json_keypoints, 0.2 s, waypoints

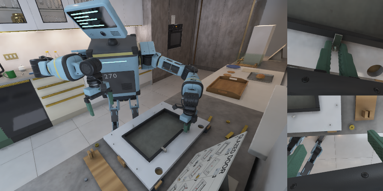R 504 -45 262, 4 4 -100, 74 -68 0, 110. L 509 412 57, 0 0 -100, -61 79 0, 14. Base. Camera 1066 128 610, -88 6 -47, 10 99 -5
{"right": {"points": [499.2, -49.9, 381.6, 455.7, -1.2, 261.8, 551.6, -89.0, 261.8]}, "left": {"points": [508.9, 412.1, 176.7, 498.4, 425.5, 56.7, 519.1, 398.5, 56.7]}, "base": [0.0, 0.0, 0.000]}

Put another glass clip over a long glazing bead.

{"right": {"points": [499.7, -49.5, 381.5, 456.1, -0.7, 261.6, 552.0, -88.5, 261.6]}, "left": {"points": [509.0, 412.8, 176.7, 494.9, 431.1, 56.8, 523.0, 394.7, 56.7]}, "base": [0.1, 0.0, -0.001]}
